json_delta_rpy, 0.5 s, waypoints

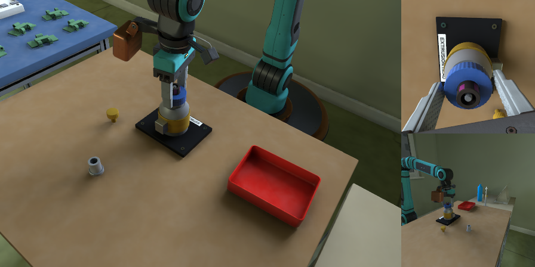R 700 1 120, 0 0 -100, 97 26 0, 64. Camera 1126 356 563, -59 -38 -72, -60 80 7

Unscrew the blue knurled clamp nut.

{"arm": {"position": {"x": 0.2, "y": -0.6, "z": -0.4}, "rotation": {"roll": -0.1, "pitch": 0.3, "yaw": -57.2}, "grip": 0.22}}
